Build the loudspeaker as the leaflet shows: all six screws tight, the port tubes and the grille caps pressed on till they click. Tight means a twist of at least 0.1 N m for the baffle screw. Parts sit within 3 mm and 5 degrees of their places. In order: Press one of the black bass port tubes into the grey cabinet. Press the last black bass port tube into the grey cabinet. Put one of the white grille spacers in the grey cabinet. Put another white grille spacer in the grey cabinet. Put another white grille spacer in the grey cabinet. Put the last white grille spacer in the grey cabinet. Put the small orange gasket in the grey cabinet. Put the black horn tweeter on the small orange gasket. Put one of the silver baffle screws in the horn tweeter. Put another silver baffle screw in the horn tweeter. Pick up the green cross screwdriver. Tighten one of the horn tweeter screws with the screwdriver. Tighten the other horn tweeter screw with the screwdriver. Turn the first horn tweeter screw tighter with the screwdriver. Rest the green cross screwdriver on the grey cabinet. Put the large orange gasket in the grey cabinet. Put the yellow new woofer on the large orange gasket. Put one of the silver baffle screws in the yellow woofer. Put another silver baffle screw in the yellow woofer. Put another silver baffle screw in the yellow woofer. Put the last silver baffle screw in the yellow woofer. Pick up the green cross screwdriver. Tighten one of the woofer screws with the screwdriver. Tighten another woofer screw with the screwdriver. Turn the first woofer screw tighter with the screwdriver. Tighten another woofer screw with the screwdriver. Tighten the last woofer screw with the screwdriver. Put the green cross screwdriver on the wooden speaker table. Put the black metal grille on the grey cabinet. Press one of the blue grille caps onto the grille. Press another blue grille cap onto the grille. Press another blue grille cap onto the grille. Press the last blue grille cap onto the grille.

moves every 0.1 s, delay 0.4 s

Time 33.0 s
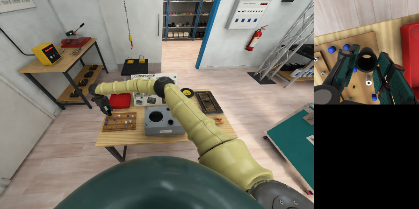C548 R399673390500600500542500591036e513590364 E495548

R553472498e553481508
R553473498e553481505
R554473499
R554471499e555480499
R554473498e554486497
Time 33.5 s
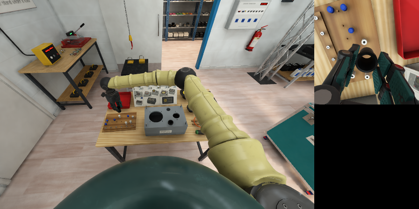C548 R422660389499600501542500591036e540581372 E495548

R554473498e554485494
R554472499e551483492
R554474497e552487489
R555478498e554487486
R558491498e553495484
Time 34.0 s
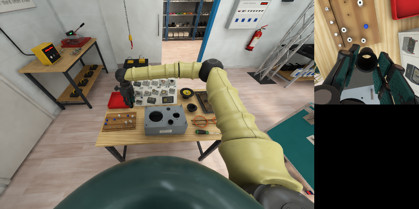C548 R453644388499600501542500591036e569572372 E495548

R559501498e553501482
R559509498e554503479
R559514497e551505477
R558514497e550509475
R555513498e547509474
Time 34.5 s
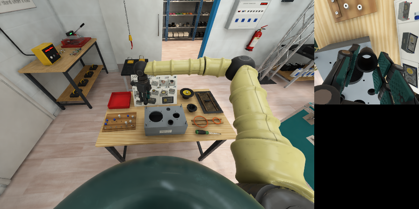C548 R483634387499600501542500591036e598564366 E495548

R549513498e541506475
R539511498e531503479
R527507499e521503485
R516504499
hold
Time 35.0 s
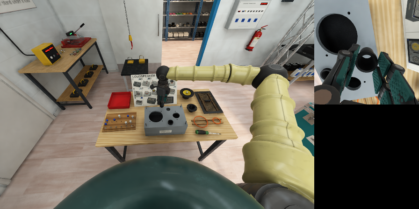C548 R513641386499600500542500591036e626568353 E495548

R501501500
hold
hold
R500504500
R499508501
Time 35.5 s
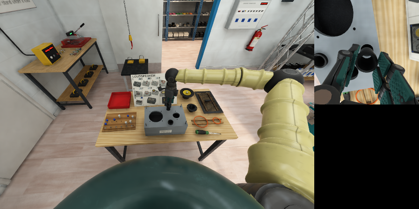C548 R524644385500600500542500591036e636569345 E495548

R499509501
R499507501
R499506500
R500507499
R500511499e501508502
R500516500e499510501
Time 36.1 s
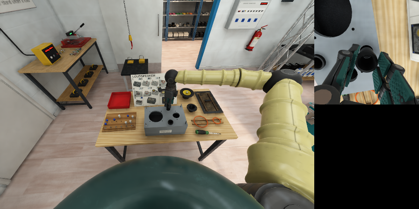C548 R524646386500600500542500591036e636570346 E495548

R500518500e499510501
R500517500e499510501
R500514500
R500509500
R500506500
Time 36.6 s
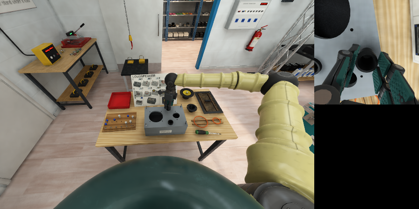C548 R524653386500600500542500591036e636573346 E495548

R500504500
R500504500
R500505501
hold
hold
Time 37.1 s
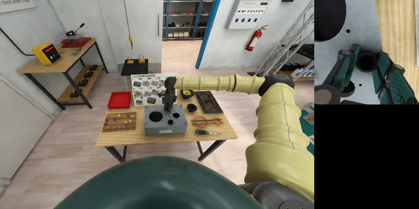C548 R524658386500600500542500591036e635576347 E495548

R499503501
R499500501
R499499501
R499498501
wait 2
R499499501500500500515
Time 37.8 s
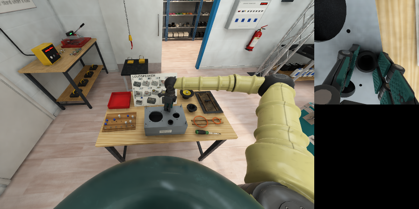C548 R524658386500600500542500591036e635575347 E495548

R499500501500500500514
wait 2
R500499499
R500497499
R500489500
R497482500e500494500
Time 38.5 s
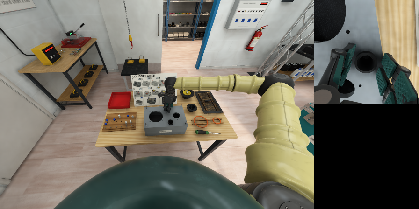C548 R524658386500600500542501591050e635575347 E495548

R483480500e489494508
R466483500e474493518
R452485502e462493525
R445488502e455494527
R443488502e450495527
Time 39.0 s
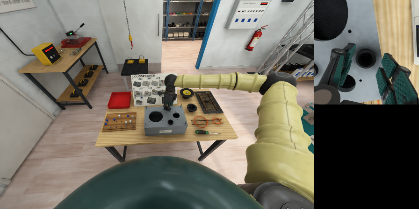C548 R523654386500600500542500591050e635573346 E495548

R443489502501500500500e448496525
R442493501e449499522
R441500501e447501520
R444508502e449505517
R448518501
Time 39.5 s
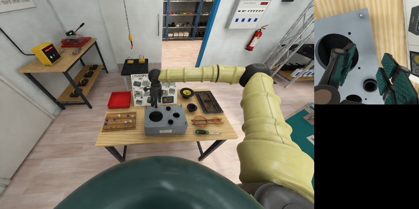C548 R496646387500600500542500591050e615570359 E495548

R454531500
R458538502
R461542502
R461542501e463536503
R465538501e467536501
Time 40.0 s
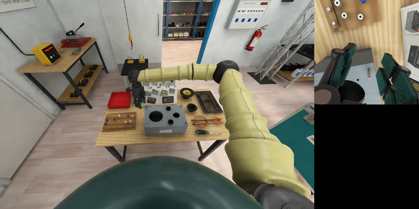C548 R467649387501600500542500591050e587571369 E495548

R470534500e468526500
R478525501e475515500
R485516501e486511499
R494508501
R498503500
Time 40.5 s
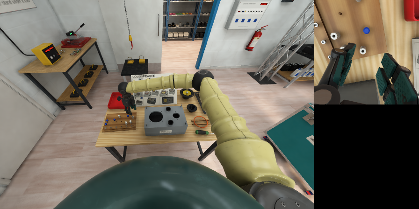C548 R447671388500600499542500591050e564585372 E495548

hold
hold
hold
hold
R502500500
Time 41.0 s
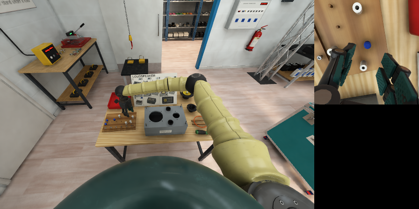C548 R441677388500600500542500591050e556590372 E495548

R503500500
hold
hold
hold
R505504497500500500474
R511509495
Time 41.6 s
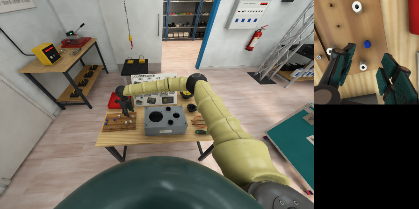C548 R441677389500600500542500591050e557590372 E495548

R515515493
R515517494e514511498
R510517496
R503514498
R500510500
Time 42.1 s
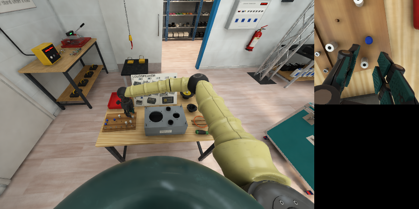C548 R444679387500600500542500591036e560590372 E495548

R500506500
hold
hold
hold
hold
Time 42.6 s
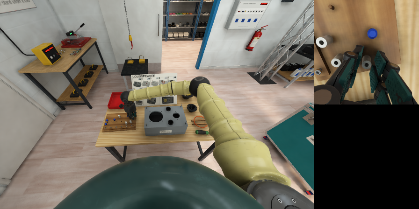C548 R448687386500600500542500591024e563595371 E495548

R499500500
hold
R499500500
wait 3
R500500499500500500476
hold
hold
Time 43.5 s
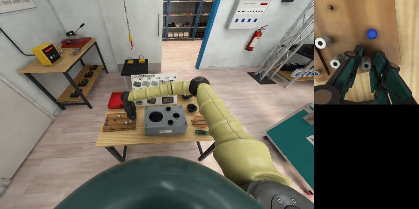C548 R448688386500600500542500591024e562595371 E495548

hold
R500499500
R500496500
R501489500
R502482500e505492501
R509473500e513488501
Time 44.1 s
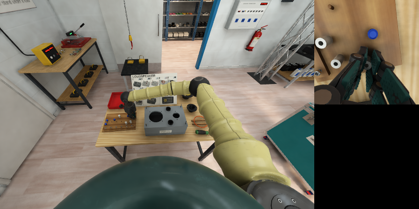C548 R448688385500600500542500591010e562595371 E495548

R518466501e520481501
R525457502e528474500
R529452501e533473498
R531450501e532470497
R531451502e533471496
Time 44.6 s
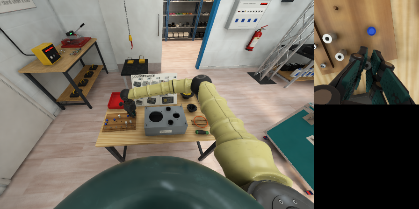C548 R450680385500600500542500591010e565591372 E495548

R533452502e535474493
R537456502e536475491
R547471502499500499500e545482487
R555487503e549494484
R559496504e554497480
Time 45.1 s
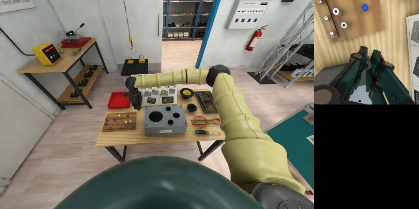C548 R463658386499600501542499591010e582576370 E495548

R559500503e552500478
R558500503e550500476
R558499503e548498474
R559500503e548498471
R559500503e547501469
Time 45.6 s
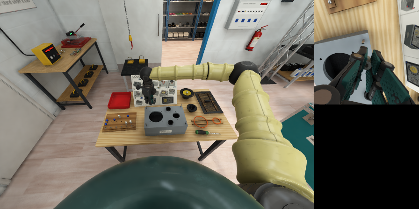C548 R490643388499600501542500591010e607569362 E495548

R559500503e544501468
R557500503e541499467
R551500503e534501470
R544500502e529504473
R533501502
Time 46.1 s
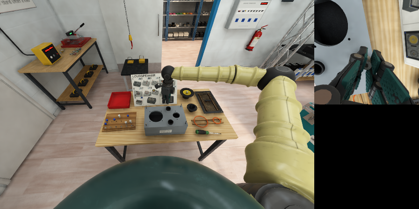C548 R522642390500600500542500591010e634568347 E495548

R522504501
R510502501
R502500500
hold
hold
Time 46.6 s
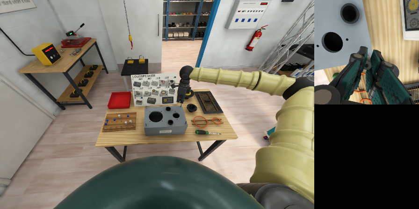C548 R547643391500600500542500591010e651570332 E495548

hold
R498504500
R498509499
R498510499
R499507500
R500505500
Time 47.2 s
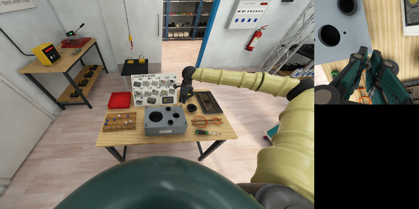C548 R550644392500600500542500591009e652570331 E495548

R500505499
R499504499
R499504500
hold
hold
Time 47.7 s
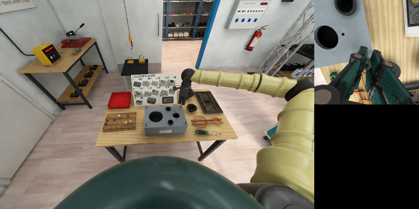C548 R550648391500600500542500591009e652571331 E495548

hold
hold
hold
R500499499
hold
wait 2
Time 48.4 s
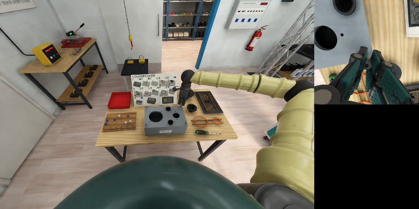C548 R550650391500600500542500591009e652571331 E495548

R499507500
R499513500
R500516499
R501514499e500511500
R500511500
R500507500
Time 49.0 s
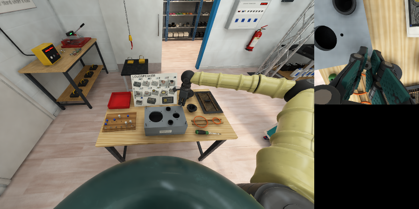C548 R550651391500600500542500591009e652572331 E495548

hold
hold
hold
R500500499500500500515
R500500500500500500514
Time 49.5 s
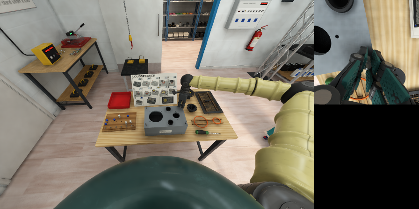C548 R550657391500600500542500591009e652575332 E495548

hold
hold
R498499500
hold
hold
R500499499
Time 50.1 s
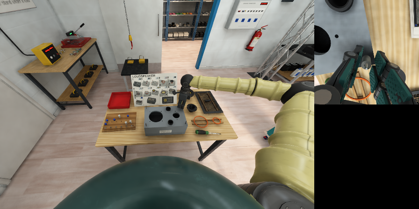C548 R550657391500600500542500591024e652575332 E495548

R500493499
R500485500
R495476500
R488470500e495489505
R474473500e486492514
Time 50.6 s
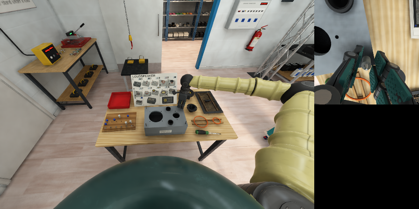C548 R550657391500600500542500591024e652575332 E495548

R456487499e473495526
R443497500e461499535
R439500500e455498537
R439500499e456499534
R440500499e454501532
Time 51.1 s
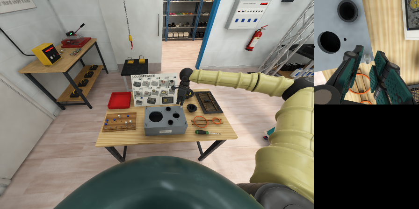C548 R544645391500600500542500591024e649570334 E495548

R440500499e451500530
R438500499e449499528
R438500499e447502526
R440499500e447503523
R441502499e446503520
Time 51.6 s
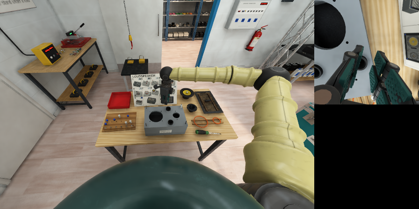C548 R513645391500600500542500591024e626570353 E495548

R441506499e447505517
R443513500e448508514
R446520500e448513512
R447526499e448517509
R447528500
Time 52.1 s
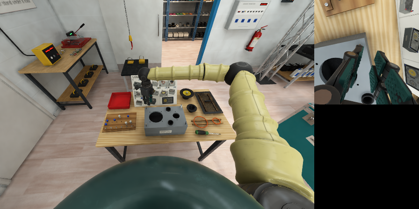C548 R481645391501600499542500591024e597571366 E495548

R448531499e448520504
R448527500e450522501
R448529499e447522499
R447529500e446519496
R451527500e450518494
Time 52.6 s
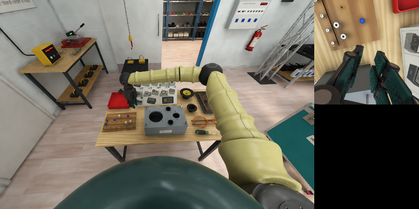C548 R454654391501600499542500591024e568577372 E495548

R457522500e457518492
R466519499e465516492
R475513500e475511493
R486509501e486507496
R495504501e495502499
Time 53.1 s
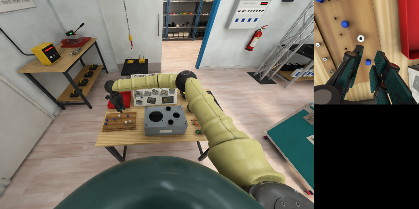C548 R424670390501600499542501591024e540586371 E495548

R500501501
hold
R500500500
hold
hold
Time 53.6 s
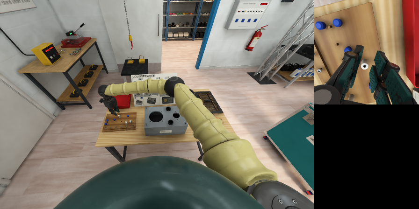C548 R412677390500600500542500591024e527592368 E495548

R502501501
hold
hold
hold
R505504497
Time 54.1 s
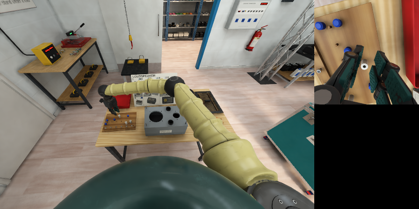C548 R412677390500600500542500591024e527592368 E495548

R510509495
R514514495
R513517494e512509501
R509517496e508511500
R503514498e502509499
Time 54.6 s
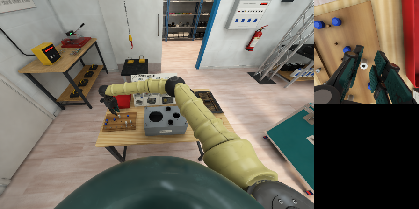C548 R412677390500600500542500591024e528592368 E495548

R500509499
R500505500
R500502500
hold
hold
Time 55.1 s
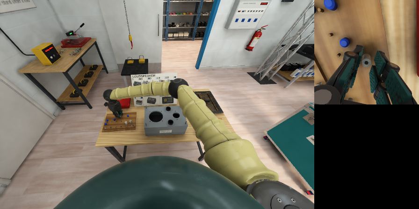C548 R418686388500600500542500591024e533596369 E495548

hold
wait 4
R500499499500500500476
hold
R500500500
hold
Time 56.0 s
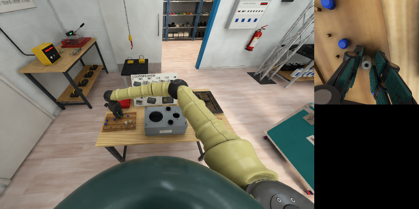C548 R418687388500600500542500591024e532597369 E495548

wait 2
R500500500
R500498500
R500494500
R501487499
R509480497e512490504
R522476494e527488506
